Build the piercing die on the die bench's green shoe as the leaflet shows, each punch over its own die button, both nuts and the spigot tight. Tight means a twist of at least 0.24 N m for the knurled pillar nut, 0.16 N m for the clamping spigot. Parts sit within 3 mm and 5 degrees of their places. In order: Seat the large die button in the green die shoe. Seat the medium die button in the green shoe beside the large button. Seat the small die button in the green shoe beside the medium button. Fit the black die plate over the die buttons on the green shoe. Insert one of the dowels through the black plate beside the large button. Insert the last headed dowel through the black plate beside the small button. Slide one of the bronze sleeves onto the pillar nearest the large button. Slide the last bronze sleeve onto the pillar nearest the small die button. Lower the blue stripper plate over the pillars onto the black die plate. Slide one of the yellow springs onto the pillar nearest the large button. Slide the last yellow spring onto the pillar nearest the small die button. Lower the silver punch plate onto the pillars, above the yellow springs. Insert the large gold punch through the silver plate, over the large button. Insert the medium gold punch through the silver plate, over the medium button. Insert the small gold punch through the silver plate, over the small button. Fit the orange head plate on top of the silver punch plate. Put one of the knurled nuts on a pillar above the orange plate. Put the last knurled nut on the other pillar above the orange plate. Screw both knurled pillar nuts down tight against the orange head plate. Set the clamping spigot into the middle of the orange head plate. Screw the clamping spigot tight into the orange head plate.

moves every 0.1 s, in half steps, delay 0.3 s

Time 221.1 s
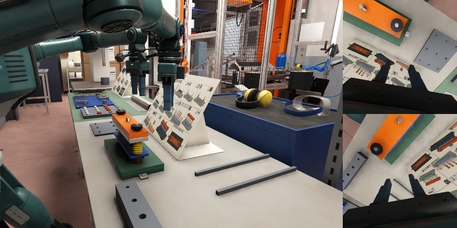C515 R503536411499600500515500599046e481478340 L474537468500600500438499578046e411485509

B525528467
B521523473
B516518479
B511512487
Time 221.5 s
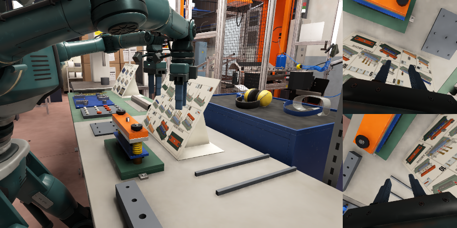C515 R512536415499600500526500597046e482478346 L490538474500600500447500585046e431485522

B504505495
hold
hold
hold
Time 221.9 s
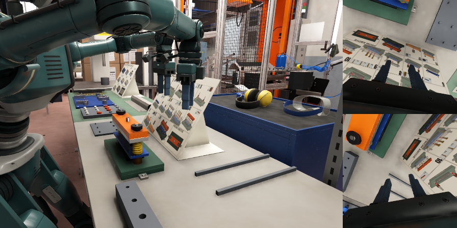C515 R516536416499600500531500595046e483478349 L497538476500600500452500587046e444485528

hold
L500484500
L500462500500496500500
L500434504500478500500
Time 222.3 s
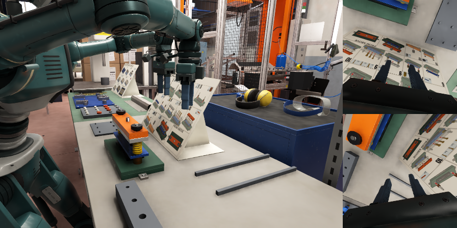C515 R516536415499600500531500595046e483478349 L497538476500600500451500587046e444485528

L502420515500454500496
L504428540500430500500e481464507
L506448567500414500500e471472518
L507466587500406500500e465484527
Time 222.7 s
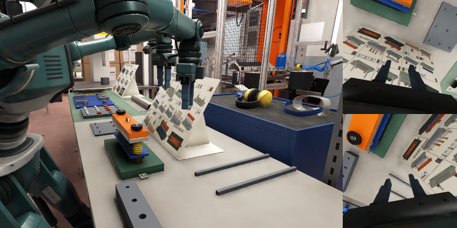C515 R516536416499600500531500595046e483478349 L497528477500600500442500582046e443482528

L508474596501406502500e465490527
L508476601501406502500e468492524
L508476601500404500500e471496522
L509476602500404500500e474496519
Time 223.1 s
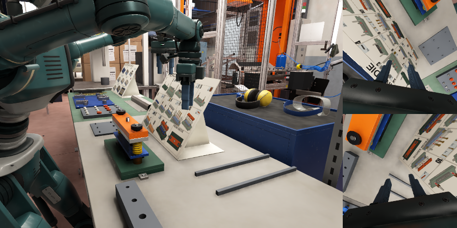C515 R516536416499600500531500595046e483479349 L498517491500600500406500533042e438476531

L509476602500404500500e480492513
L509478598500406500500e484492508
L508482596500406500500e489494505
L508492589503404501500
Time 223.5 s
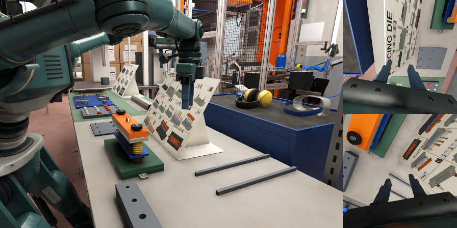C515 R516536416499600500531500595046e483478349 L500512513499600500406499465042e432475536

L506506578503408501500
L504530568500426500500
L506554562500446500500
L504582545502472499500
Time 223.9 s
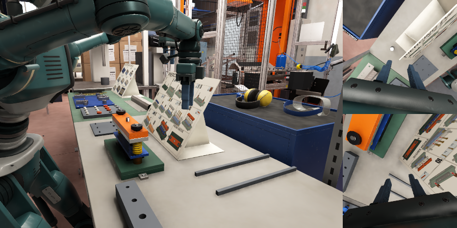C515 R516536416499600500531500595046e483478349 L501510532499600500450500413042e429474537

L504604526502490499500e488536519
L502614511e490538518
L499616503e495540515
L500616500e497544511
